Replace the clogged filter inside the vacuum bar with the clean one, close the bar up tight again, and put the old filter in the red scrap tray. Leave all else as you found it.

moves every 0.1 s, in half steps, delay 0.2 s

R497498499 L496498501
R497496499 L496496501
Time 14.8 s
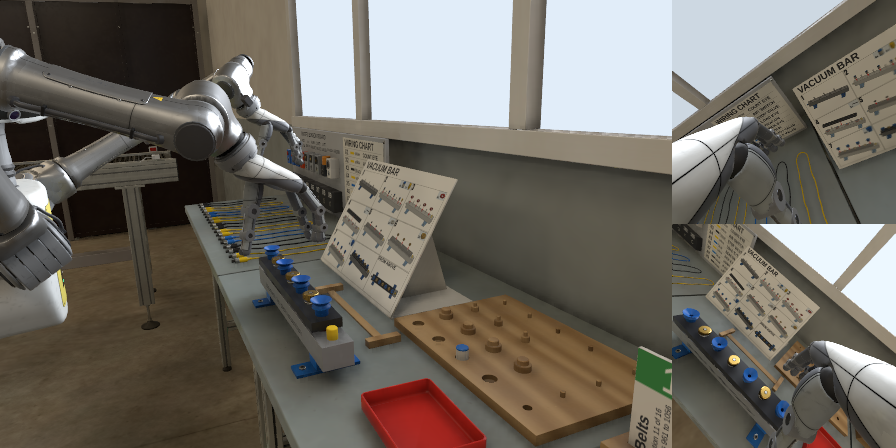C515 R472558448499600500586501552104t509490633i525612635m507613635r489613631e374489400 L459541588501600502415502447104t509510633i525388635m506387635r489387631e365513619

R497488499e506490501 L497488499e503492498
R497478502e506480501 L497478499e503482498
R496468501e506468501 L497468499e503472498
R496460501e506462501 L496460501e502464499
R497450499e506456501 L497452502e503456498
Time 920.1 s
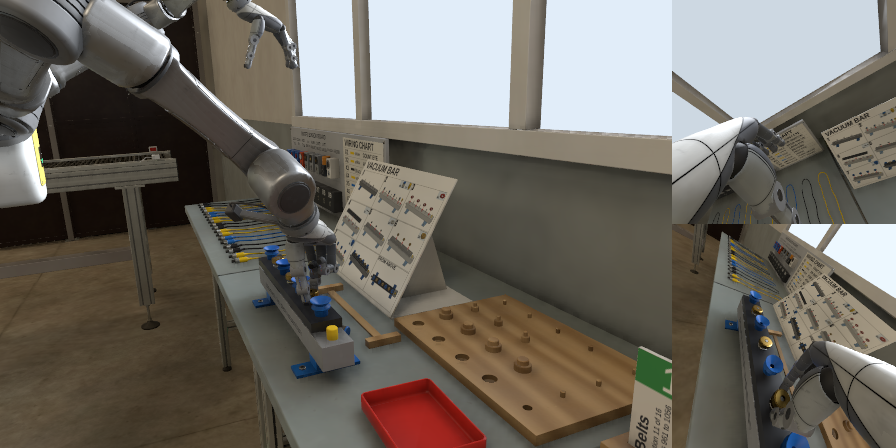C515 R483583455500600499535500594012t515530634i516569636m507547577r489544569e423474392 L459479588501600502415502447104t509510633i525388635m506387635r489387631e365449619

R497500499499522498500t501512497m500500497r500500497
R499498498499530498500t501511497m500500497r500500497
R497496499500528500500t501511497m500500497r500501497
R497496499502526499500t501511497m500500497r500501497
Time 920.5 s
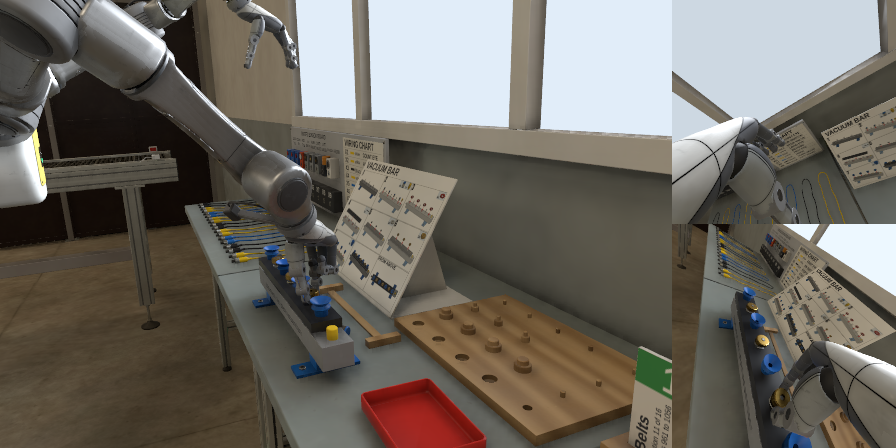C515 R483584455500600499546501589011t515531634i517569636m507547574r489544565e422473391 L459479588501600502415502447104t509510633i525388635m506387635r489387631e365449619

R497498499502524499500t501511497m500500497r500501497
R494496502502524499500t501511498m500500497
R494498502502524499500t501511498m500501497r500501498
R494498502502532499500t501511497
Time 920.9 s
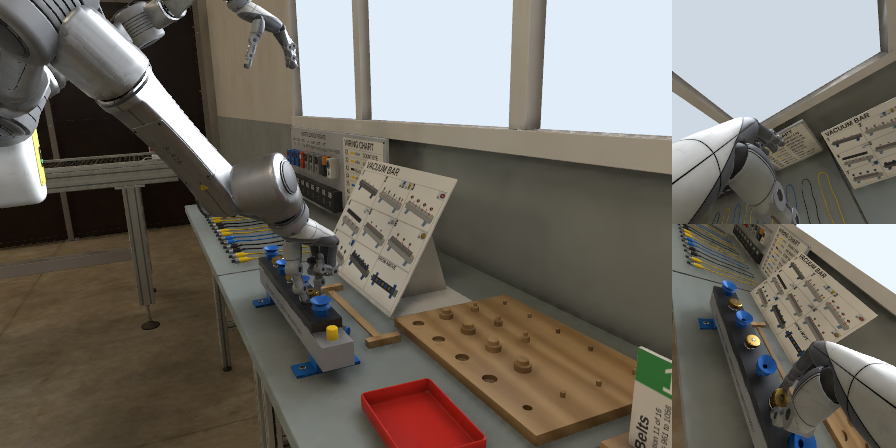C515 R483583455499600499561501579011t515530634i517569635m507547570r489545562e420475389 L459479588501600502415502447104t509510633i525388635m506387635r489387631e365449619

R494498502500548500500t501511497m500501499r499501499
R496498501502560499500
R497496502502572499500
R495496503502586499500
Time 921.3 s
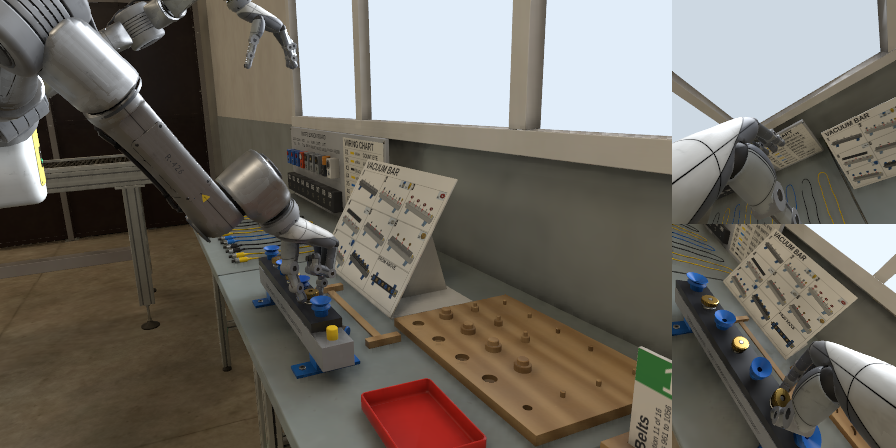C515 R483584455499600499582501557012t515531634i517569635m507548568r489546560e418477387 L459479588501600502415502447104t509510633i525388635m506387635r489387631e365449619

R495498503499594498500
R495498503499594498500
R495498503499586498500e543546527
R497498502498576501500
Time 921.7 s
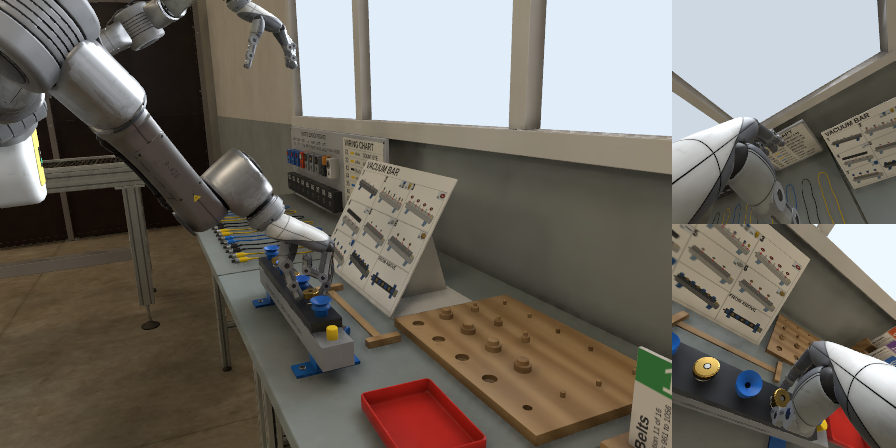C515 R483584455499600500600501498012t515531634i517569635m507548568r488546560e422483388 L459479588501600502415502447104t509510633i525388635m506387635r489387631e365449619

R497498502498562501500
R496498501497548499500
R497498502497530499500
R497498502
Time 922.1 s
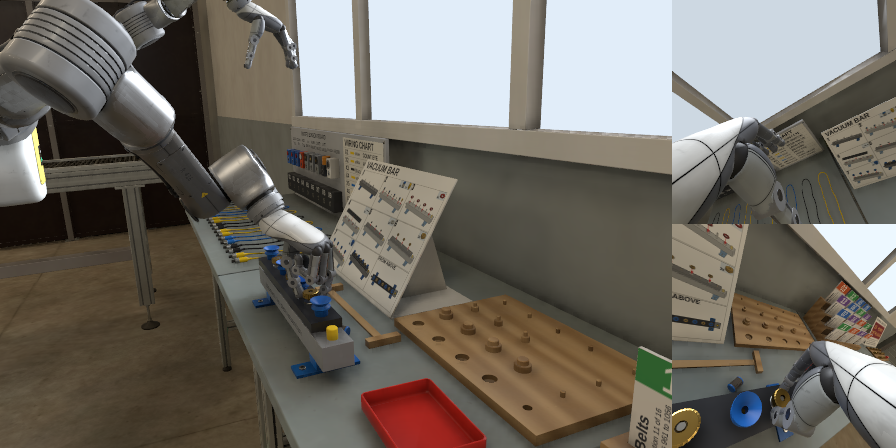C515 R483584455499600501589501454012t515531634i517569635m507548568r488546560e428490393 L459479588501600502415502447104t509510633i525388635m506387635r489387631e365449619

hold
hold
Rt501507498i501492498
Rt500502500i500498500
Rt500499500i500501500
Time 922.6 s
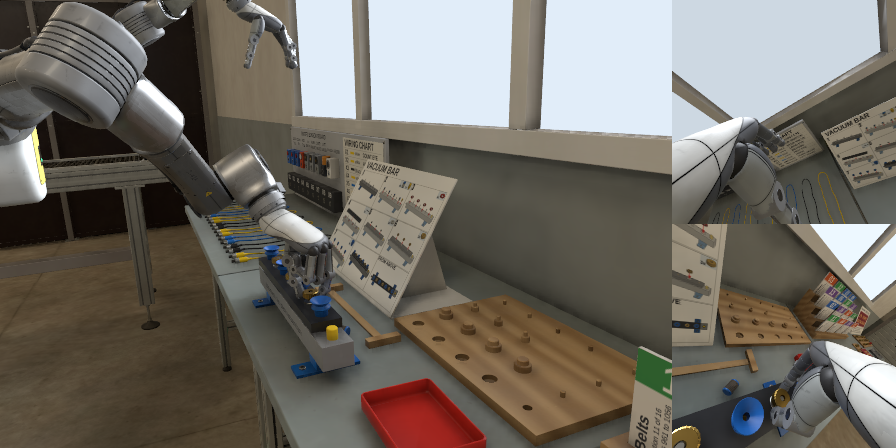C515 R483584455499600500586500449013t515530634i516570636m507548568r488546560e430491394 L459479588501600502415502447104t509510633i525388635m506387635r489387631e365449619

hold
Rt500499500
Rt500499500i500501500
Rt499496500i500503500
Rt499495500i500506500m500499505r500498504
Rm500498507r501497507
Ri500503500m500498508r501497507
Rm500500507r501499506
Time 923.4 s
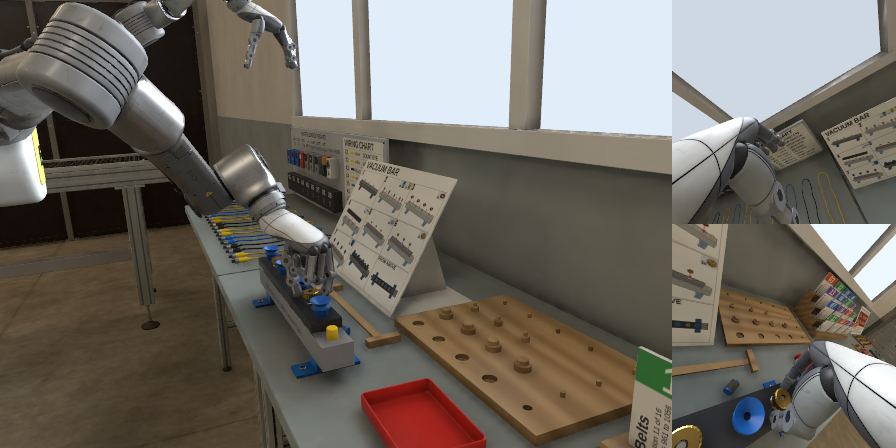C515 R483584455499600500586501449021t514525634i516577636m507547572r489544564e430491394 L459479588501600502415502447104t509510633i525388635m506387635r489387631e365449619

Rr500500504
R496498501500496500500i500499500m500500502
R497498499500484500500m500500502r500500502
R498496501500468500500
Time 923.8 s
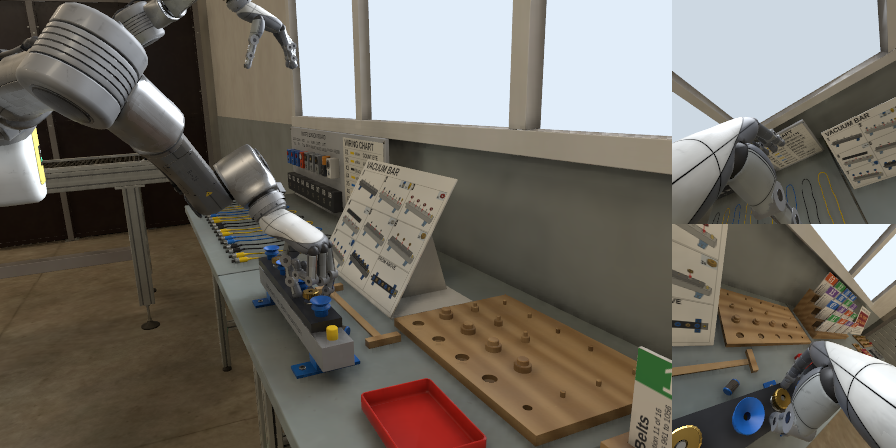C515 R483584455499600500587501450022t514524634i517577636m507547579r489543570e429491394 L459479588501600502415502447104t509510633i525388635m506387635r489387631e365449619

R497496499500450500500
R497498499500434500500
R497498499502420499500
R497498499502412499500
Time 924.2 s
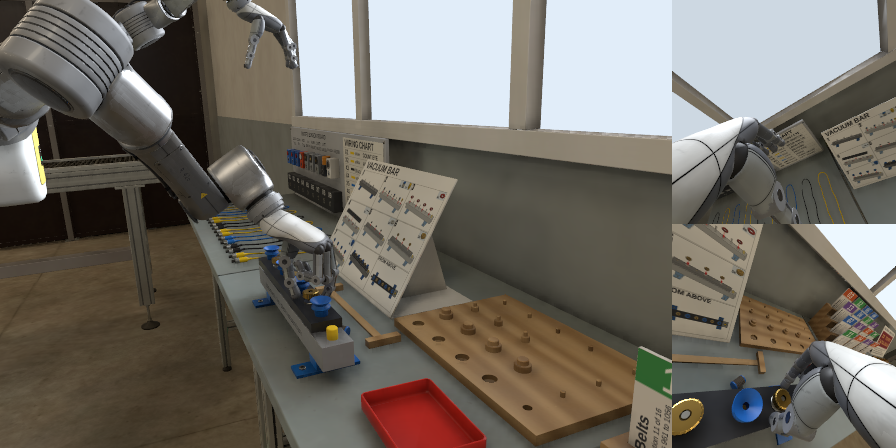C515 R483584455499600499598501481021t514524634i517577636m507546580r490543571e425486390 L459479588501600502415502447104t509510633i525388635m506387635r489387631e365449619

R496496498503406501500
R496496498503408501500
R496496498503418501500
R496498498503432501500
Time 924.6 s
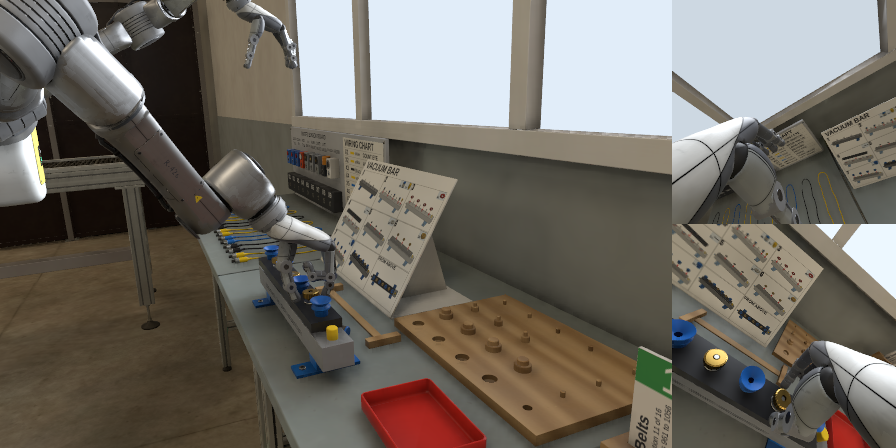C515 R483584455500600498590501543021t514524634i517577636m507546580r490543571e419478387 L459479588501600502415502447104t509510633i525388635m506387635r489387631e365449619

R499496498503442501500
R499496498502456499500
R500496500502470499500
R497498499499476498500
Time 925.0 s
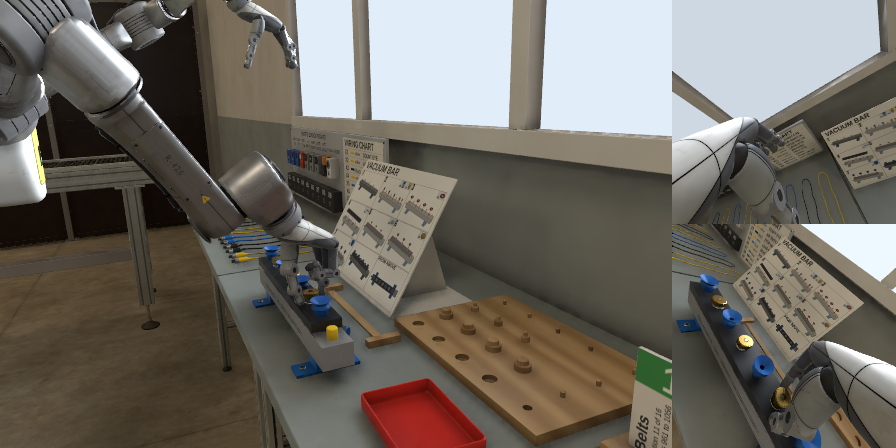C515 R483584455500600499565501576021t514524634i517577636m507546580r490543571e419476388 L459479588501600502415502447104t509510633i525388635m506387635r489387631e365449619

R496498501497476499500e514490517
R494500499497476499500
R491500501498472501500
R493496505498468501500
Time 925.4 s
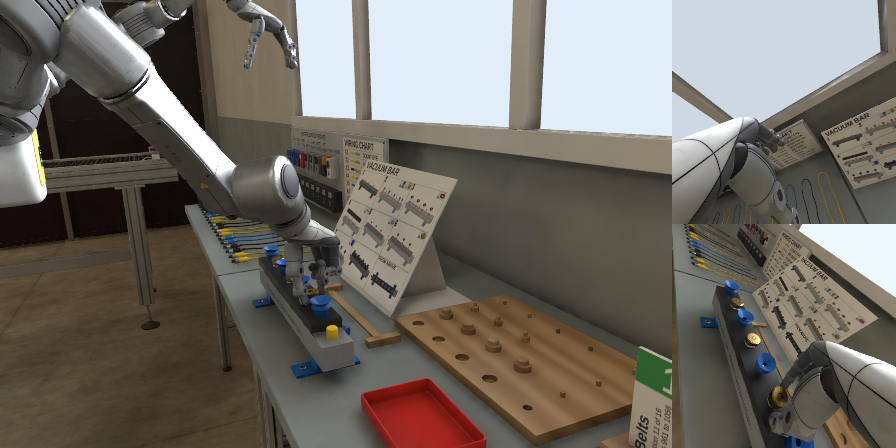C515 R484584454501600499552500586021t514524634i517577636m507546580r490543571e421474390 L459479588501600502415502447104t509510633i525388635m506387635r489387631e365450619

R493494507499472503500
R495494506499484503500
hold
hold
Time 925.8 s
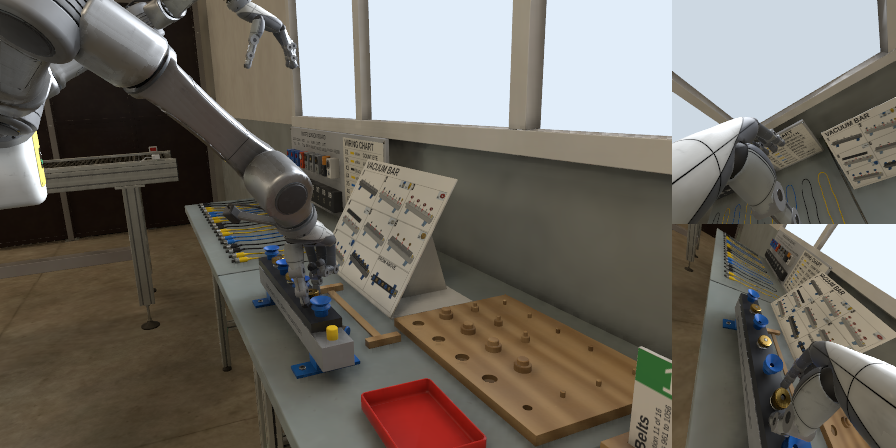C515 R483584455500600500536500593021t514524634i517577636m507546580r490543571e423474392 L459479588501600502415502447104t509510633i525388635m506387635r489387631e365450619

hold
R498498501t501503500i500496500
Rt501505500i500494500
Ri500494500
Rt501504500i500494499
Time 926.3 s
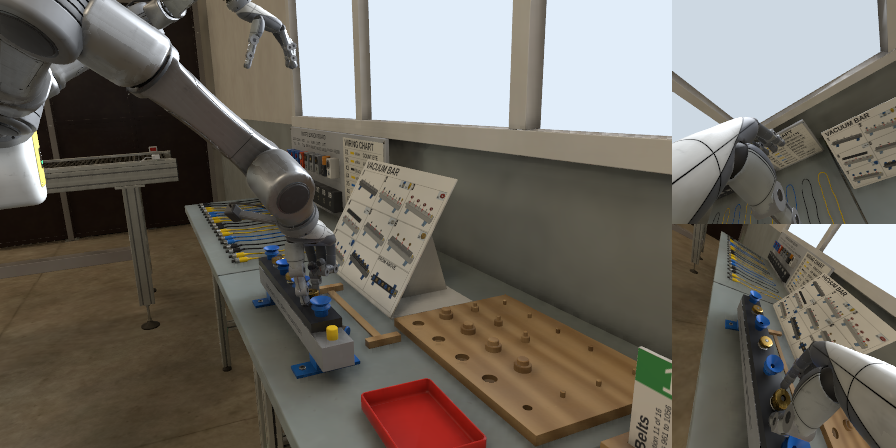C515 R483584455500600499535501593019t514526634i517575636m507546580r490543571e423474392 L459479588501600502415502447104t509510633i525388635m506387635r489387631e365450619

Rt501504500i500494499
Rt500501500i500497499
Rt500505498i501493498m500501498r500501498
Rt501509497i502489497m500500496r500500497
R497498499500506500500t501511497i502488497r500500497
R496498498499520498500t500510498m500500497r500500497
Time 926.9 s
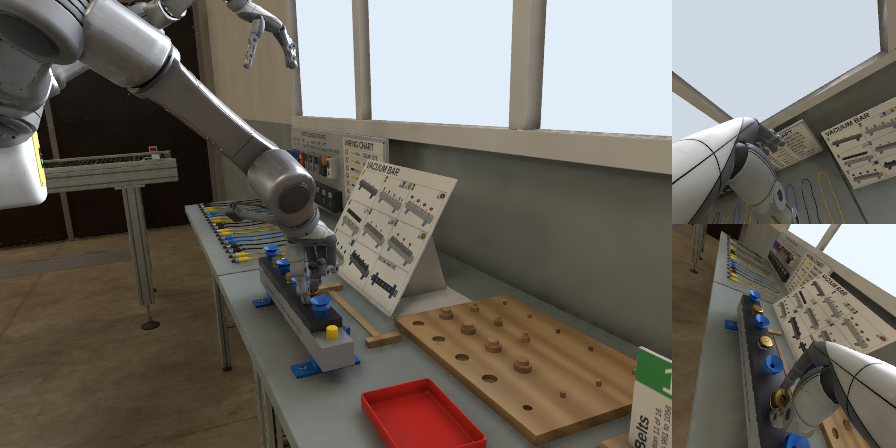C515 R483584455500600499536501593013t515529634i517570635m507547579r489544570e423474392 L459479588501600502415502447104t509510633i525388635m506387635r489387631e365450619

R498496497499528498500t500509498m500500497r500500497
R497496499501528497500t500509498m500500497r500500497
R500496500502526499500t500508498m500500497r500500497
R497496502502524499500t500508498m500500497r500501497
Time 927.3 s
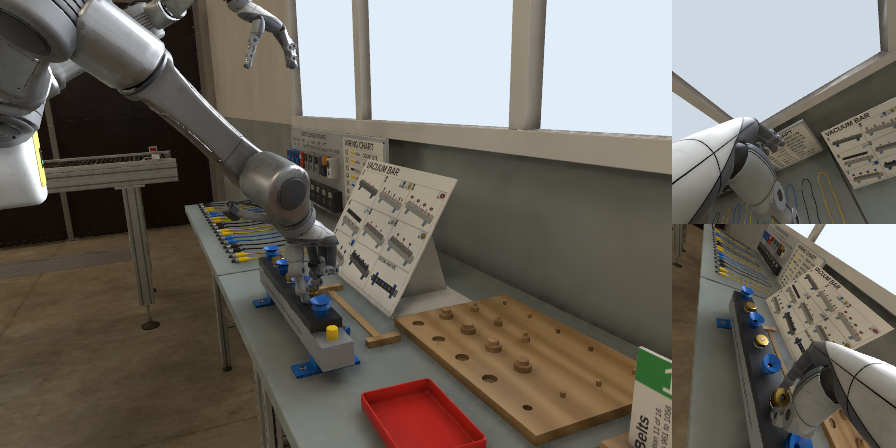C515 R483584455500600499548501588011t515531634i517570636m507547575r490543566e421473391 L459479588501600502415502447104t509510633i525388635m506387635r489387631e365449619

R496498501502522499500t500509498m500500497r500501497
R494498502502522499500t501510498m500500497r500501497
R494498502500528500500t501510498m500500497
R493498500500542500500t501510498m500501498r500501498
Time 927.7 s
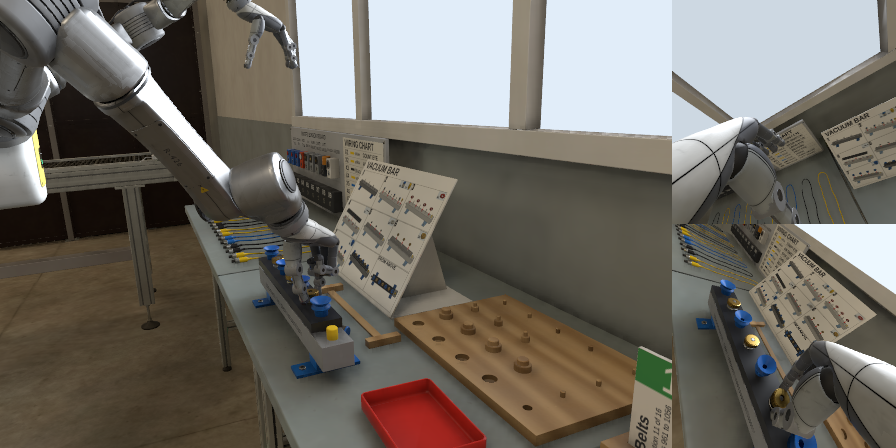C515 R483584455500600499562501579012t515530634i517569635m507547571r489544563e419475389 L459479588501600502415502447104t509510633i525388635m506387635r489387631e365449619

R496498501502554499500t500509498m500501498r499502499
R496498501502566499500t500509498m500501499
R496498501502580499500t500509498
R496498501500590500500t500509498
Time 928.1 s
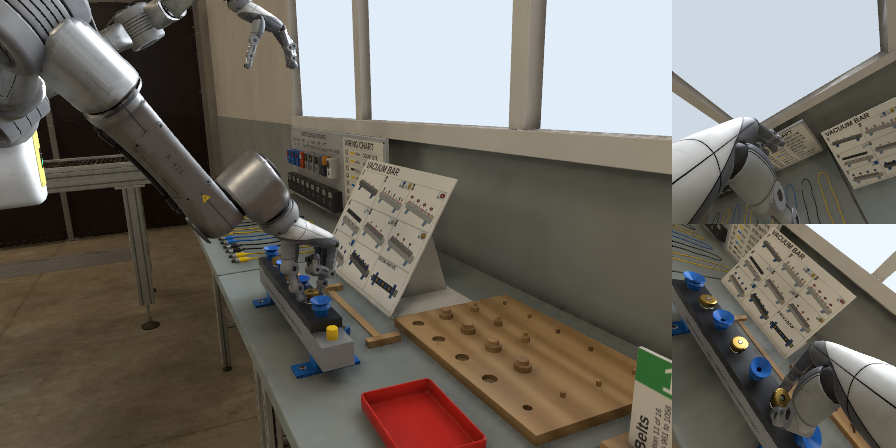C515 R483584455499600499583501556012t515530634i517569635m507548568r489546560e418477387 L459479588501600502415502447104t509510633i525388635m506387635r489387631e365450619

R494498502499594498500t500509498
R494498502499590498500t500509498
R494498502497582499500t500509498
R494498502498570501500t500509498
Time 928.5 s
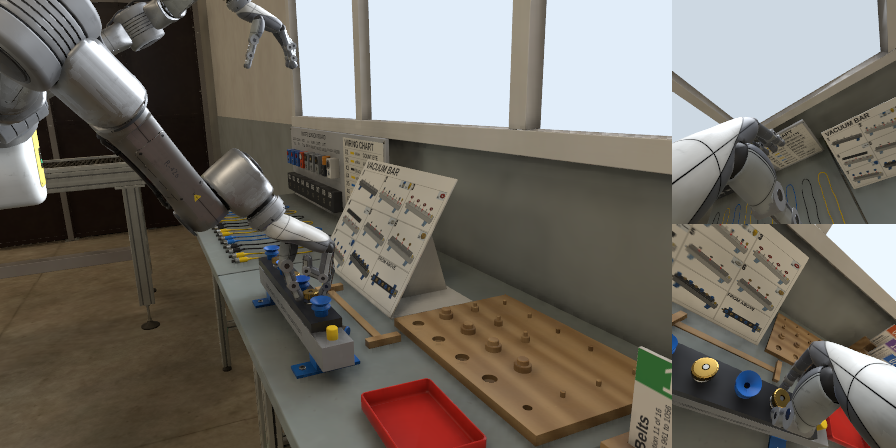C515 R483584455499600500600501496012t515531634i517569635m507548568r489547560e423484389 L459479588501600502415502447104t509510633i525388635m506387635r489387631e365450619

R497496502498554501500t500509498
R496496501497536499500t500509498
R497496502497518499500t500509498
Rt500510497
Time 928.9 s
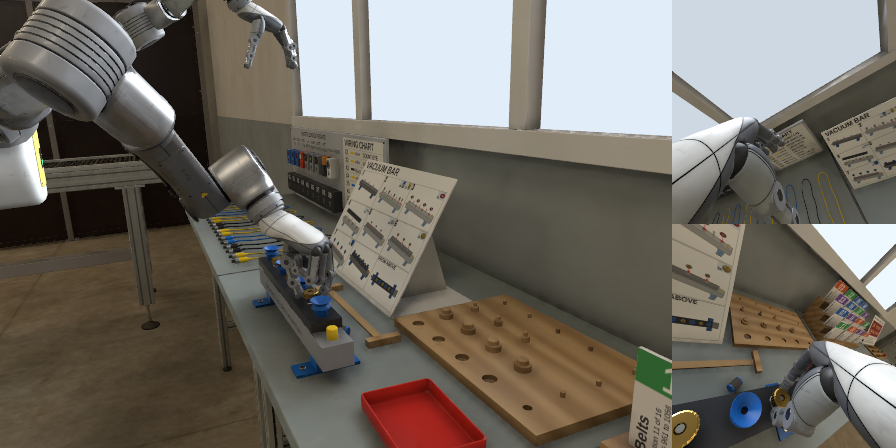C515 R483584455499600501588501453012t515530634i517569635m507548568r489547560e429490393 L460479588501600502415502447104t509510633i525388635m506387635r489387631e365449619

Rt500509497
Rt500509497
Rt500506499i500493498
Rt500501500i500499500
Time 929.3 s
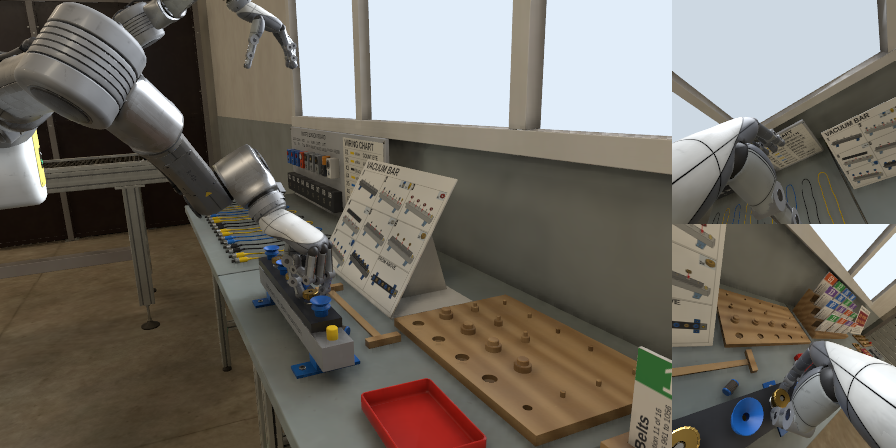C515 R483584455500600500586500449012t515530634i517569635m507548568r489547560e429491394 L459479588501600502415502447104t509510633i525388635m506387635r489387631e365449619

R496496501t500500501i500501500
Rt500499500
Rt500499500i501500500
Rt500498500i501500500
Rt499496500i500503500
Rt499496500i499506499m500499505r500498504
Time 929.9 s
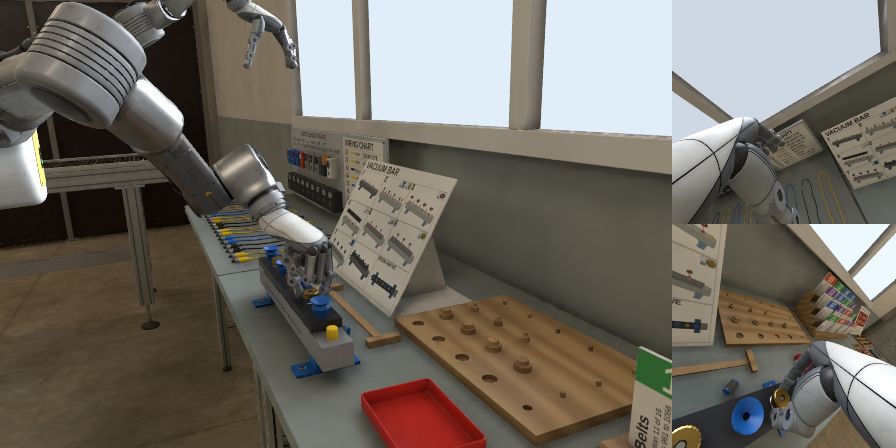C515 R483583455499600500586500449015t515529634i517571636m507548568r489547560e429491394 L459479588501600502415502447104t509510633i525388635m506387635r489387631e365450619

Rm500499506r501497507
Ri499503500m499500508r501497507
R498498501500494500500m499500507r500499506
R498498501500482500500m500500506r500500504
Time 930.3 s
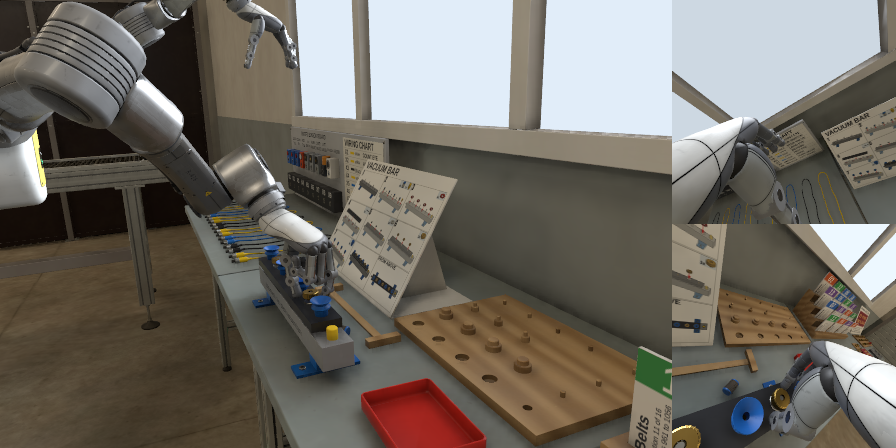C515 R483583455499600500586500449021t514525634i516577635m507547574r489544567e429491394 L459479588501600502415502447104t509510633i525388635m506387635r489387631e365449619

R497498499500466500500
R497496499500448500500m500500502
R496496501500432500500r500500501
R496498501502420499500
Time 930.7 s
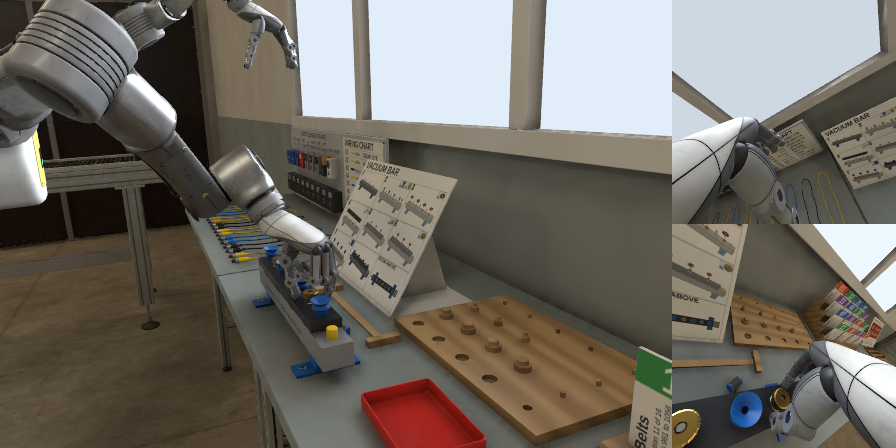C515 R483584455499600499595501470021t514525634i516577636m507547580r489544571e426488391 L459479588501600502415502447104t509510633i525388635m506387635r489387631e365449619

R497498499502412499500
R497498499503406501500
R497498499503408501500
R497496499503418501500
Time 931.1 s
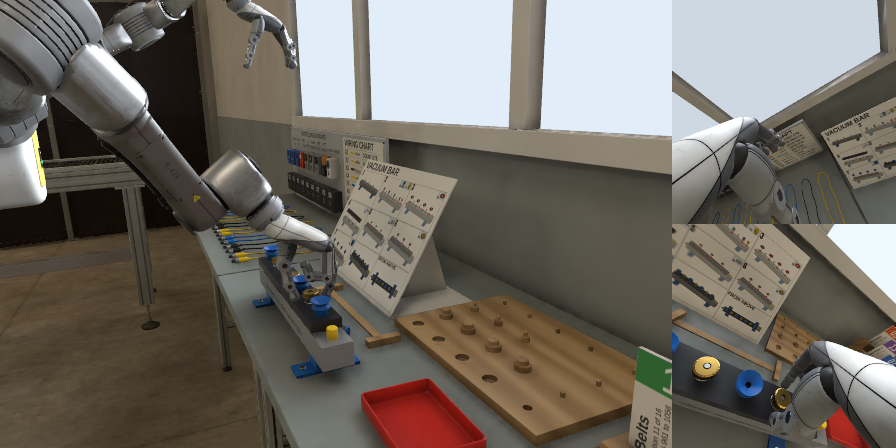C515 R483584455499600498596501529021t514525634i516577636m507547580r489543571e419480387 L459479588501600502415502447104t509510633i525388635m506387635r489387631e365450619

R497496499503430501500
R498496501503444501500
R498496501502458499500
R498496501502470499500
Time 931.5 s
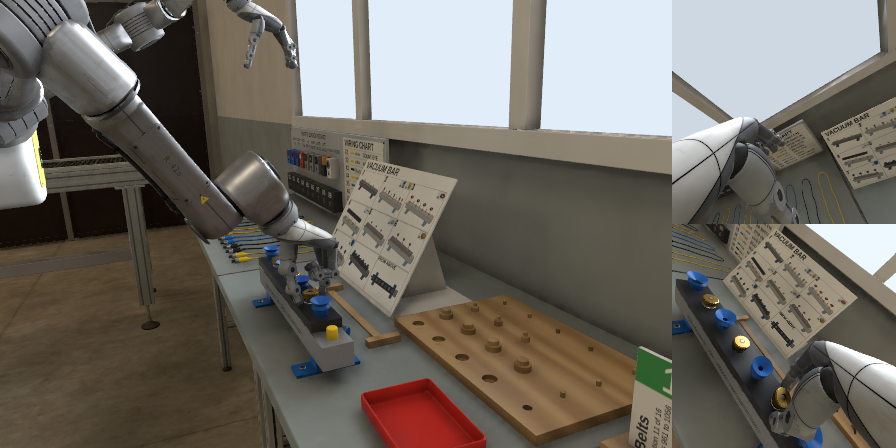C515 R483584455499600499569501572021t514525634i516577636m507547580r489543571e418477387 L459479588501600502415502447104t509510633i525388635m506387635r489387631e365450619

R499498498499476498500
R496498501497478499500
R496498501497476499500
R494498502498472501500
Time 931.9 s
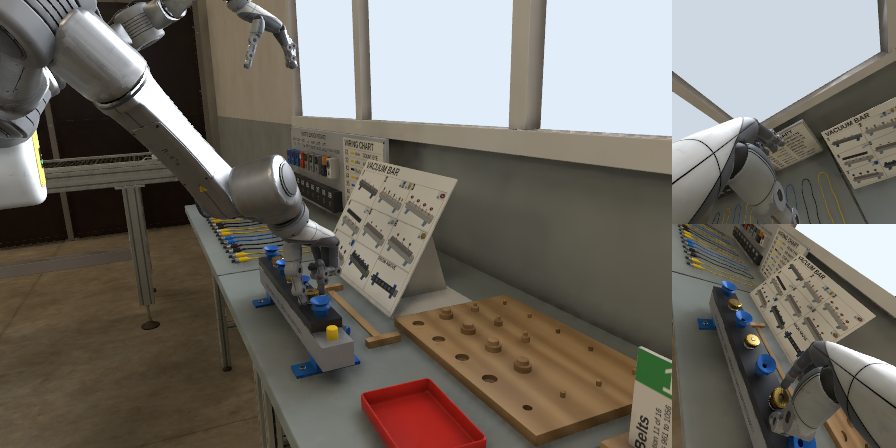C515 R484584454501600499554500584021t514525634i516577636m507547580r489543571e420474390 L459479588501600502415502447104t509510633i525388635m506387635r489387631e365450619

R493498505498468501500
R495496506498474501500
R496496505501486502500
hold
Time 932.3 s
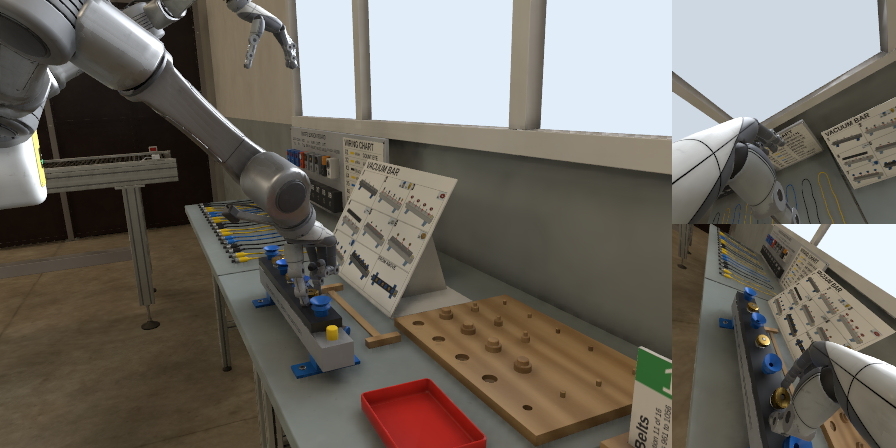C515 R483584455501600499537500593021t514525634i516577636m507547580r489543571e423474392 L459479588501600502415502447104t509510633i525388635m506387635r489387631e365450619

hold
Ri500499500
Rt501504500i500495500
Rt501505500i500494500
Ri500494500
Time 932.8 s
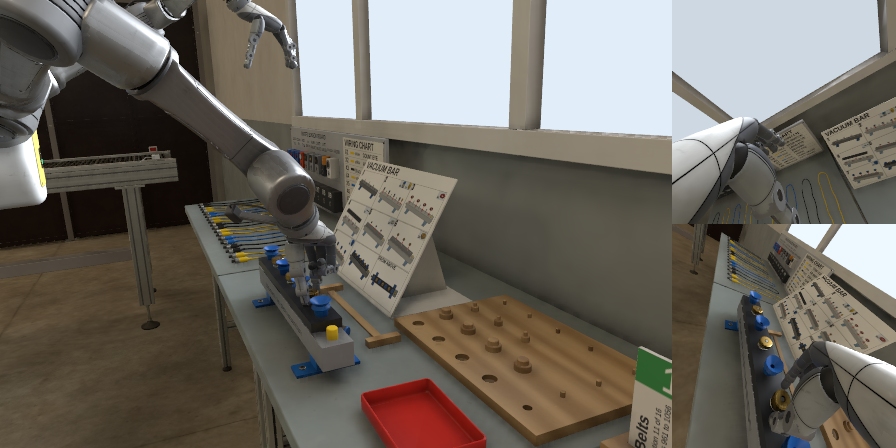C515 R483584455500600500535500594021t514525634i516577636m507547580r489543571e423474392 L459479588501600502415502447104t509510633i525388635m506387635r489387631e365449619

R497496499t501504500i500494500
Rt500499500i500494500
Rt500501500i500498500
R497498499497508499500t500505499i501494498m500500499r500500499
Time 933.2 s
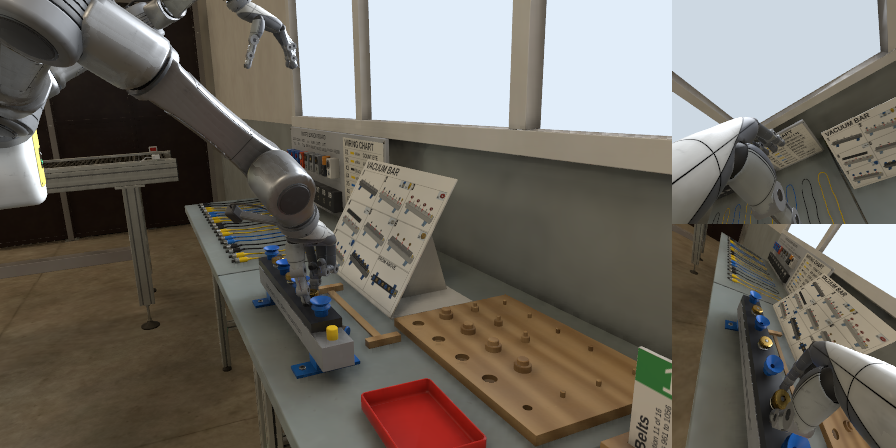C515 R483584455500600500535500594014t515529634i516571636m507547580r489543571e423474392 L459479588501600502415502447104t509510633i525388635m506387635r489387631e365450619

R499500498497522499500t501510498i502490497m500500497r500500497
R499498498499530498500t501512497i502487496m500500496
R497496499502528499500t500510497r500500497
R497496499502524499500t500511497i501487496m500500497r500500497
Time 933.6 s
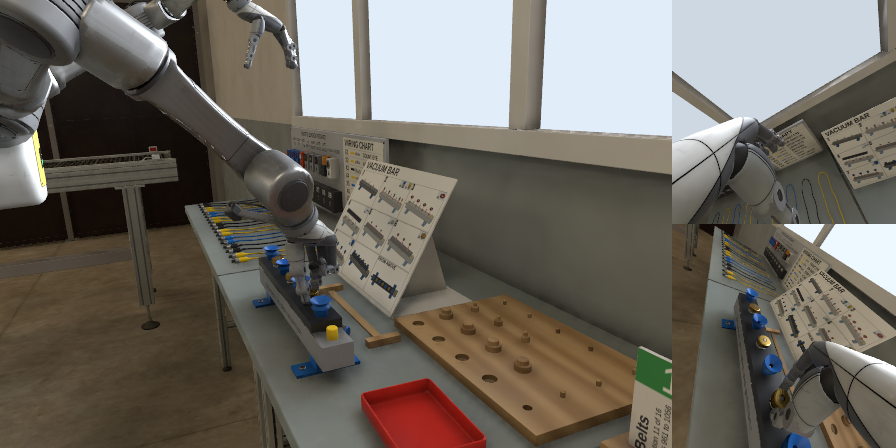C515 R483584455500600498544502590012t515530634i517569636m507547578r489544569e422474391 L459479588501600502415502447104t509510633i525388635m506387635r489387631e365450619

R498496501502524499500t500510498m500500497r500500497
R494496502502524499500t500511498m500500497r500500497
R494498502502524499500t501511498m500500497r500501497
R493498500502530499500t501512497m500500497r500501497
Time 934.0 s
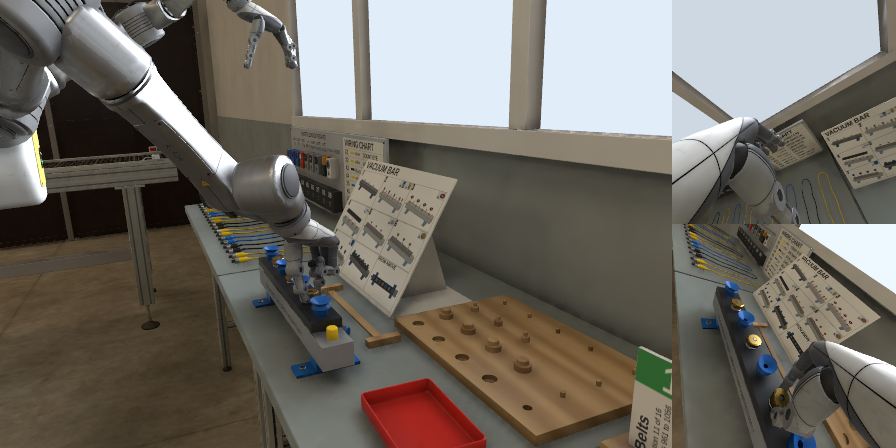C515 R483584455499600499559501581012t515530634i517568635m507547574r489544566e420475389 L459479588501600502415502447104t509510633i525388635m506387635r489387631e365450619

R493498500502546499500t501511497i502488497m500500497r500501497
R496498501502558499500t501511497m500500497
R497496502502572499500t501510497m500501497r500501498
R497496502500586500500t501510497
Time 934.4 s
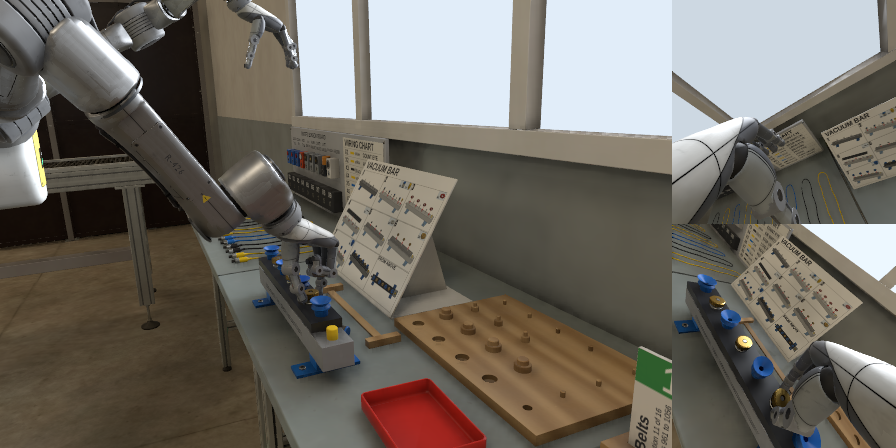C515 R483584455499600499578501562011t515531634i516569636m507547571r489545562e418477387 L460479588501600502415502447104t509510633i525388635m506387635r489387631e365450619

R494498502500594500500t501511497r500502499
R495498503499594498500t501511497
R495498503497586499500t501511497e541548525
R494496502497578499500t501511497
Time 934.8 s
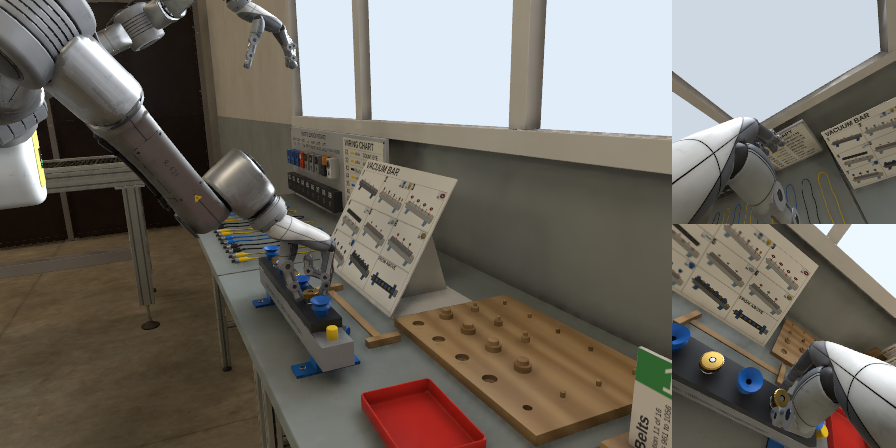C515 R483584455499600500600501507012t515531634i517569636m507548568r489546560e422483388 L459479588501600502415502447104t509510633i525388635m506387635r489387631e365450619

R494496502497564499500t501510498
R494498502498550501500t501510498
R496498501498530501500t501510497
R496496501498514501500t501510497
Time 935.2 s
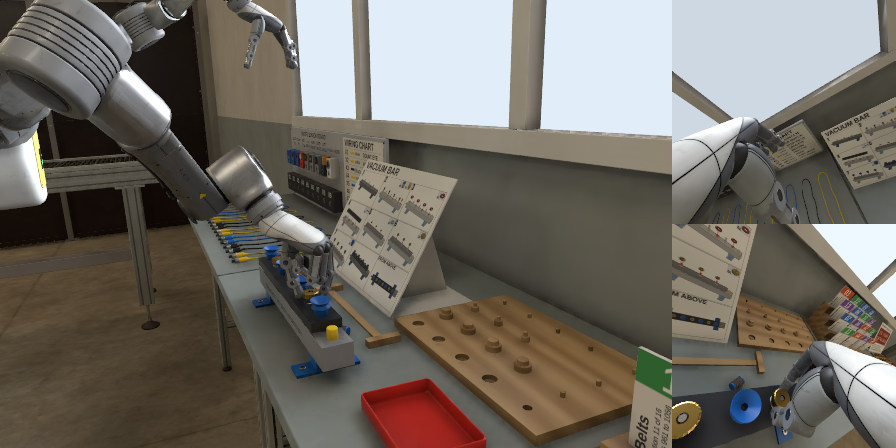C515 R483584455500600500591500458012t515531634i517569636m507548568r489547560e428490393 L460479588501600502415502447104t509510633i525388635m506387635r489387631e365450619

Rt501510497
Rt501510498
Rt500510498i501488497
Rt500505499i500494498
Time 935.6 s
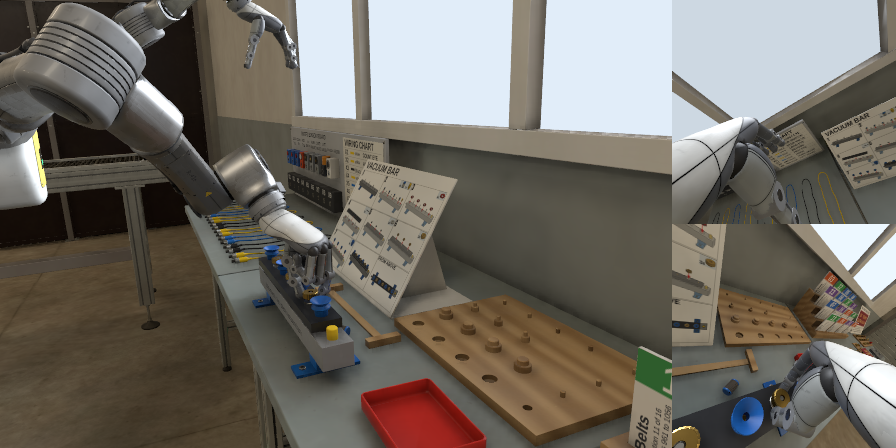C515 R483584455499600500586501449012t515531634i517569636m507548568r489547560e429491394 L459479588501600502415502447104t509510633i525388635m506387635r489387631e365450619

Rt500500499i501500500
Rt500499500i501500500
Rt500499500i500501500
Rt500499500
Rt500498500i500501500
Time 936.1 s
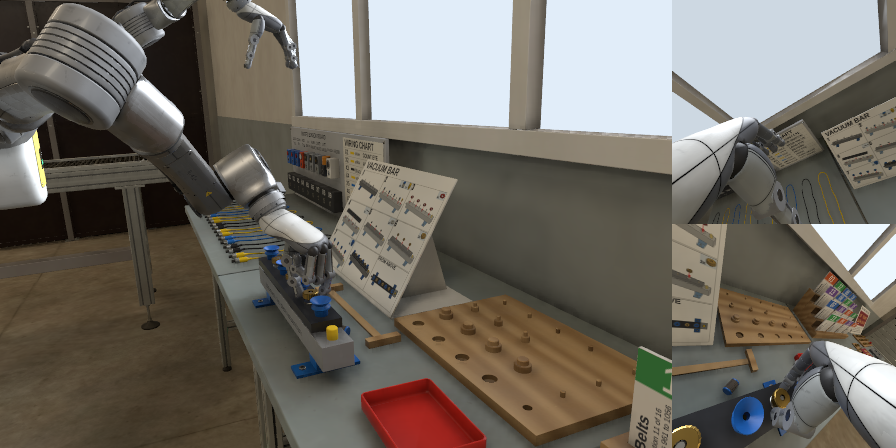C515 R483584455499600500586501449014t515529634i517572636m507548568r489547560e429491394 L459479588501600502415502447104t509510633i525388635m506387635r489387631e365450619

Rt499495500i500505500m500500501r500499501
Ri500507499m500499506r500498505
Ri500504499m500498508r500497507
Rt500499500m500499508r500497507
R497498502499492498500m500500506r500499506
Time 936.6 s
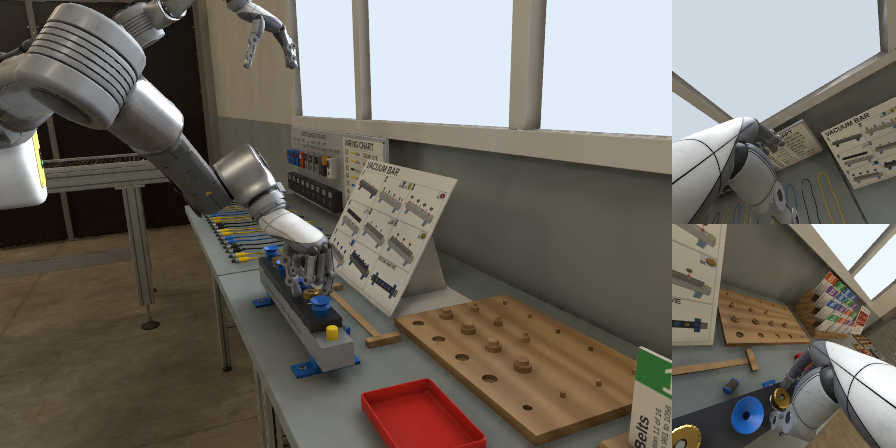C515 R483584455499600500586501449021t514525634i516578635m507547573r489545565e429491394 L459479588501600502415502447104t509510633i525388635m506387635r489387631e365450619

R497498502500478500500
R497498499500458500500
R499498498502442499500m500500501r500500501
R497498499502428499500
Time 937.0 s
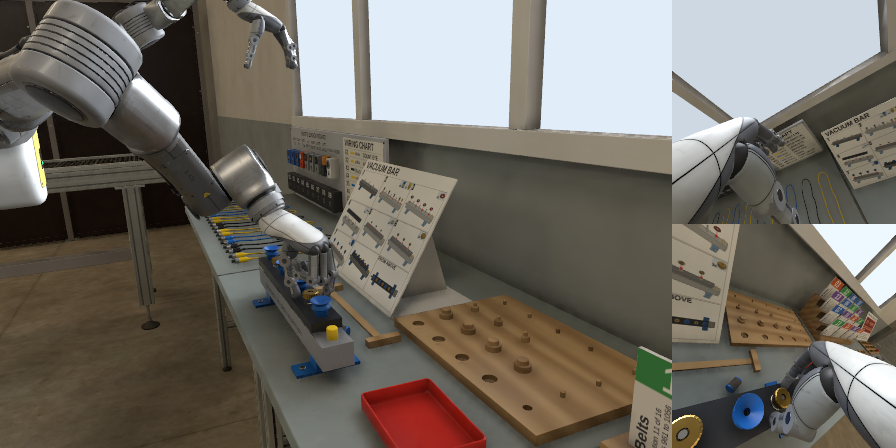C515 R483584455499600499593501463021t514524634i517577635m507547579r489544570e427489392 L459479588501600502415502447104t509510633i525388635m506387635r489387631e365450619

R497496499502418499500
R497496499502408499500
R497498499501404502500
R497498499501410502500
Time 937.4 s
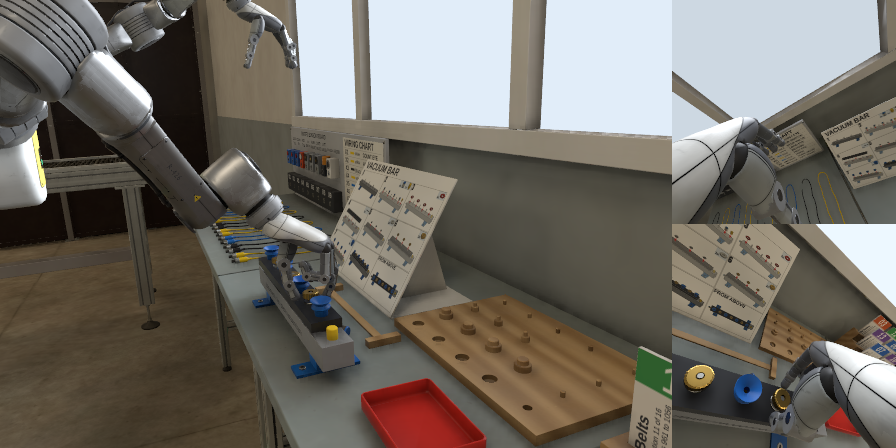C515 R483584455500600499598500518021t514524634i517577635m507547580r489543571e420481388 L459479588501600502415502447104t509510633i525388635m506387635r489387631e365450619

R497496499503424501500
R497496499503434501500
R499496498502448499500
R500496500502462499500
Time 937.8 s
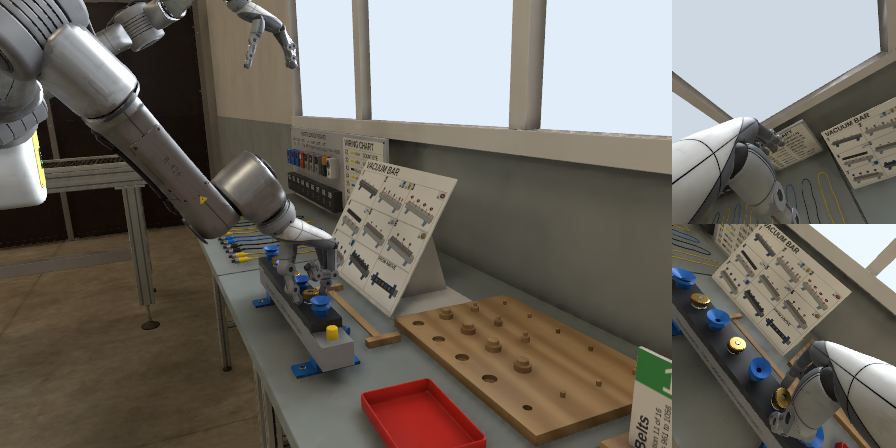C515 R483584455499600498574502568021t514524634i517577635m507547580r489543571e418477387 L459479588501600502415502447104t509510633i525388635m506387635r489387631e365450619

R497498499502474499500
R497498502500476500500e520484518
R496500498497476499500
R497496502497476499500
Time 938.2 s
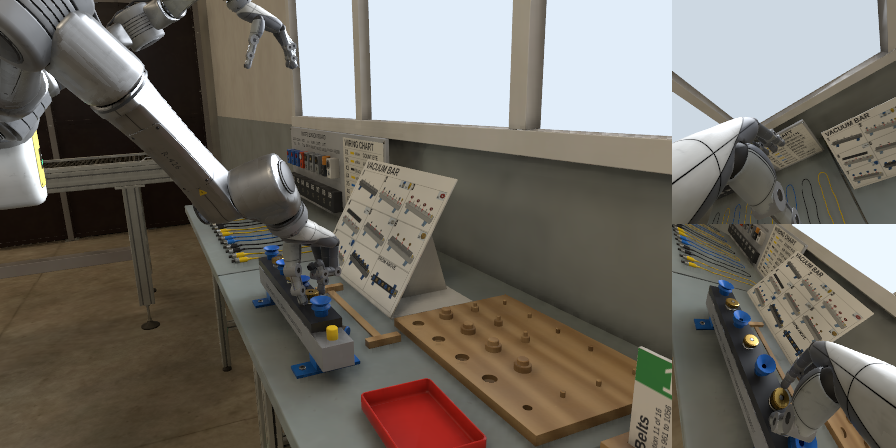C515 R483584454500600500557500582021t514524634i517577635m507547580r489543571e420475389 L459479588501600502415502447104t509510633i525388635m506387635r489387631e365449619

R492498503498472501500
R493496505498468501500
R495496506501476502500
hold
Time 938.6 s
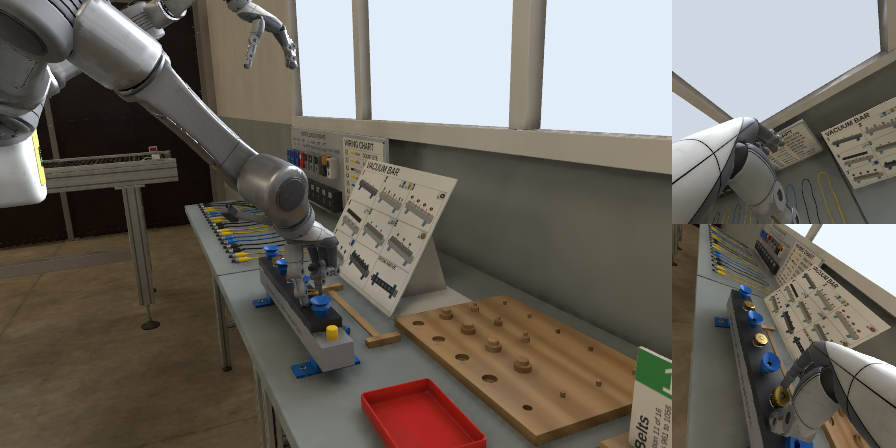C515 R483584454501600499540500592021t514524634i517577635m507547580r489543571e423473392 L459479588501600502415502447104t509510633i525388635m506387635r489387631e365449619

R497496502
hold
hold
hold
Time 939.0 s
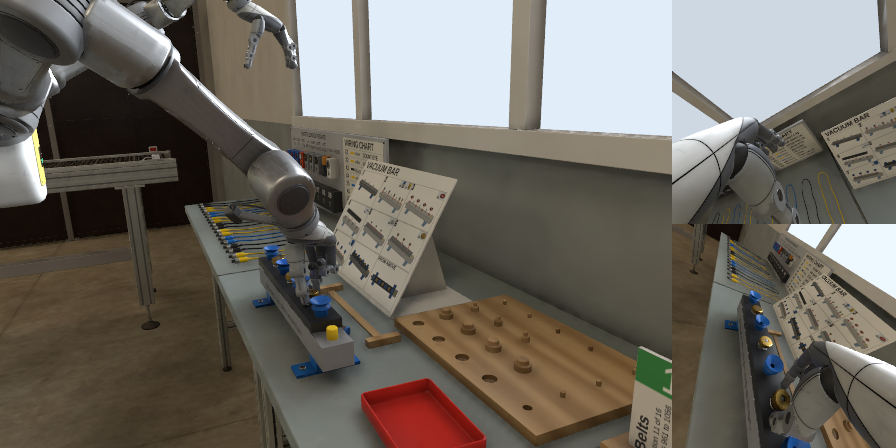C515 R483584455500600500535500594021t514524634i517577635m507547580r489543571e423474392 L459479588501600502415502447104t509510633i525388635m506387635r489387631e365449619

Rt501504500i500496500
hold
Ri500496500
Rt500503500i499496500
Ri499496500
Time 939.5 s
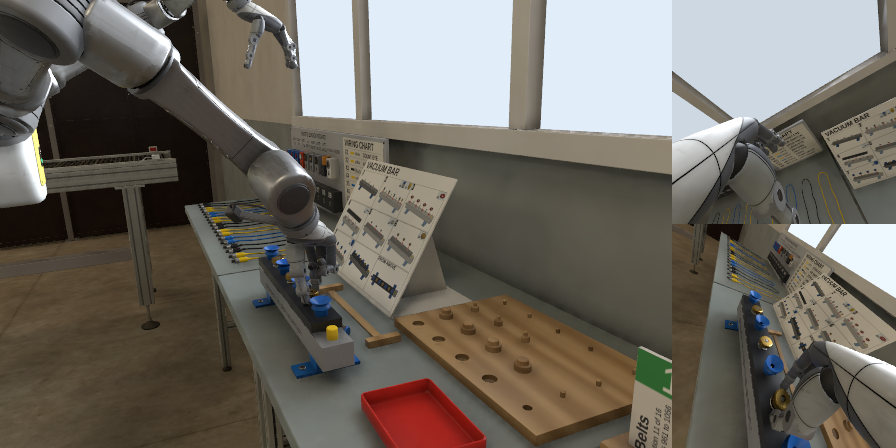C515 R483584455500600500535500594016t515528634i517574635m507547580r489543571e423474392 L459479588501600502415502447104t509510633i525388635m506387635r489387631e365449619

Rt500500501i500496500
Rt500498500i501495500
Rt500502500i500498500
Rt501507498i501494498m500500499r500500499
Rt501511498i501490497m500500496r500500497
Rt501511498i502489497
